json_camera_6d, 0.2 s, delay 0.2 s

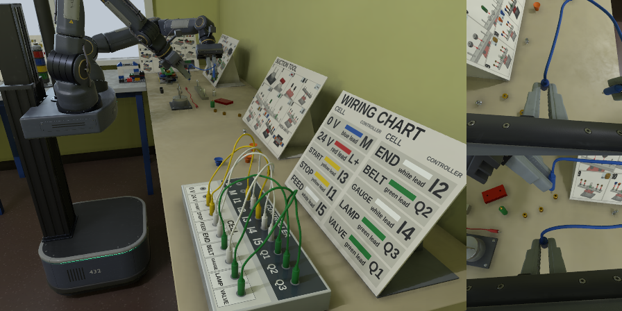R -190 -330 1390, 57 56 60, 48 37 -80, 11. L -84 -355 1432, 19 95 -23, -96 12 -25, 11. Base. Camera 1267, 0 -91 -42
{"right": {"position": [-0.190, -0.330, 1.390], "rotation": [0.670, -0.740, 0.056, 0.477, 0.371, -0.797], "gripper": 0.011}, "left": {"position": [-0.084, -0.355, 1.432], "rotation": [0.214, -0.270, -0.939, -0.959, 0.124, -0.254], "gripper": 0.011}, "base": [0.000, 0.000, 0.000]}

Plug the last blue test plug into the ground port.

{"right": {"position": [-0.190, -0.331, 1.395], "rotation": [0.671, -0.739, 0.060, 0.476, 0.368, -0.798], "gripper": 0.000}, "left": {"position": [-0.084, -0.356, 1.436], "rotation": [0.215, -0.275, -0.937, -0.959, 0.120, -0.255], "gripper": 0.000}, "base": [-0.003, -0.023, 0.000]}
